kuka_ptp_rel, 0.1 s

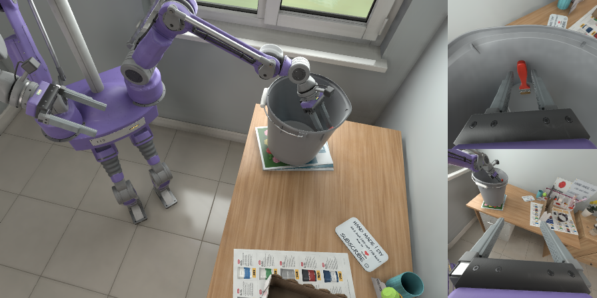R joints 10 -29 73 63 64 85, 350 -47 1233, 51 72 -48, 85 -50 14, 80. L joints 43 30 108 26 48 148, 529 623 946, 60 22 -77, 35 -94 0, 38. Torso joints 279. Camera 909 -32 1817, -47 29 -83, 52 86 1

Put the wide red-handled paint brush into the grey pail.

L: PTP_REL {A1 0.24, A2 -1.29, A3 -0.52, A4 0.19, A5 0.10, A6 -0.28}
